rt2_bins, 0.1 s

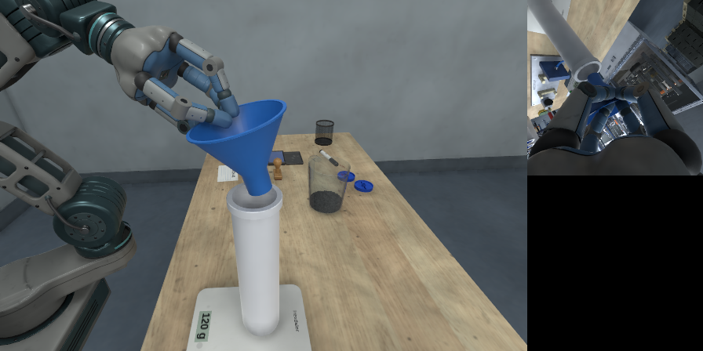R 58 -437 1306, -25 -80 -54, -16 -51 84, 2, tips 0 -11 156, 10 0 156, 0 11 156, -10 0 156. Camera -311 -481 1421, 87 -2 -50, -3 -100 -3

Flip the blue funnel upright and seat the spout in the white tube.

0 128 128 128 130 129 129 255 128 128 128 128 128 128 128 128 128 128 128 128
